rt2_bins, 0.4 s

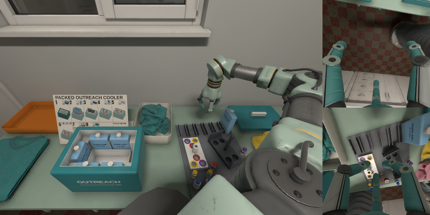R 366 -581 243, -1 -6 -100, -98 -22 2, 33, tips 0 -24 147, 21 12 147, -21 12 146. L 411 464 542, 0 0 -100, 0 -100 0, 142, tips 0 82 147, 71 -41 147, -71 -41 147. Base. Head -38 41. Camera 91 -53 730, 59 -46 -66, -62 -79 0

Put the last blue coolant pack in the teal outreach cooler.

0 103 58 129 131 137 201 197 128 128 128 128 128 128 128 128 128 128 128 128 128 128 128 0 128 128 128 128 128 128 128 128 128 128 128 128 128 128
